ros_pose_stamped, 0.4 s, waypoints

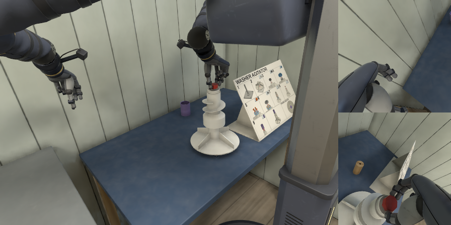R 306 -137 291, 0 0 -100, 4 -100 0, 32, tips 16 23 125, 24 71 125, 6 69 125, -10 40 66, -21 39 59. L 558 331 322, 0 0 -100, -87 50 0, 68, tips 15 -5 124, 24 -88 125, 6 -88 125, -10 -40 66, -22 -39 59. Base. Camera -217 512 587, 71 -55 -44, -65 -75 -11
right_pose: {position: {x: 0.3057, y: -0.1373, z: 0.2911}, orientation: {x: -1.000, y: -0.021, z: 0.002, w: 0.002}}
right_gripper: {position: 0.0323}
right_thumb: {thumb_x: 0.0156, thumb_y: 0.0227, thumb_z: 0.1245}
right_index: {index_x: 0.0237, index_y: 0.0705, index_z: 0.1250}
right_middle: {middle_x: 0.0064, middle_y: 0.0694, middle_z: 0.1250}
right_ring: {ring_x: -0.0099, ring_y: 0.0404, ring_z: 0.0656}
right_little: {little_x: -0.0210, little_y: 0.0391, little_z: 0.0593}
left_pose: {position: {x: 0.5581, y: 0.3306, z: 0.3220}, orientation: {x: 0.500, y: -0.866, z: -0.001, w: 0.002}}
left_gripper: {position: 0.0676}
left_thumb: {thumb_x: 0.0150, thumb_y: -0.0054, thumb_z: 0.1243}
left_index: {index_x: 0.0237, index_y: -0.0880, index_z: 0.1253}
left_middle: {middle_x: 0.0062, middle_y: -0.0881, middle_z: 0.1250}
left_ring: {ring_x: -0.0099, ring_y: -0.0400, ring_z: 0.0662}
left_little: {little_x: -0.0216, little_y: -0.0388, little_z: 0.0595}
base: {forward: 0.0000, left: 0.0000, turn_left: 0.000}

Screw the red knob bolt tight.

right_pose: {position: {x: 0.3064, y: -0.1373, z: 0.2917}, orientation: {x: -1.000, y: -0.001, z: 0.000, w: 0.002}}
right_gripper: {position: 0.0266}
right_thumb: {thumb_x: 0.0154, thumb_y: 0.0315, thumb_z: 0.1227}
right_index: {index_x: 0.0229, index_y: 0.0661, index_z: 0.1243}
right_middle: {middle_x: 0.0059, middle_y: 0.0638, middle_z: 0.1238}
right_ring: {ring_x: -0.0100, ring_y: 0.0406, ring_z: 0.0655}
right_little: {little_x: -0.0209, little_y: 0.0395, little_z: 0.0591}
left_pose: {position: {x: 0.5583, y: 0.3298, z: 0.3221}, orientation: {x: 0.500, y: -0.866, z: -0.001, w: 0.002}}
left_gripper: {position: 0.0678}
left_thumb: {thumb_x: 0.0151, thumb_y: -0.0055, thumb_z: 0.1243}
left_index: {index_x: 0.0241, index_y: -0.0882, index_z: 0.1253}
left_middle: {middle_x: 0.0057, middle_y: -0.0885, middle_z: 0.1254}
left_ring: {ring_x: -0.0100, ring_y: -0.0402, ring_z: 0.0654}
left_little: {little_x: -0.0213, little_y: -0.0388, little_z: 0.0596}
base: {forward: -0.0001, left: 0.0000, turn_left: 0.000}
